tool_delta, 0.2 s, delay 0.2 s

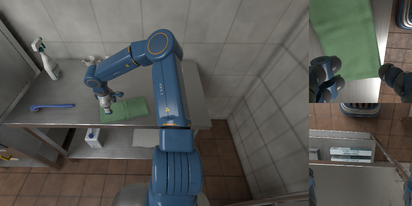R 399 535 -70, 0 100 0, 2 0 100, 115, tips 0 -72 116, 15 70 117, -15 70 117. L -232 617 469, 4 99 10, 8 10 -99, 44, tips 0 34 116, 15 -33 117, -15 -32 118. Camera 1636, 0 79 62, 100 0 0

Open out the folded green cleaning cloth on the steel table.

R500500500 L533498538498495486499t500500500i500501500m500500500
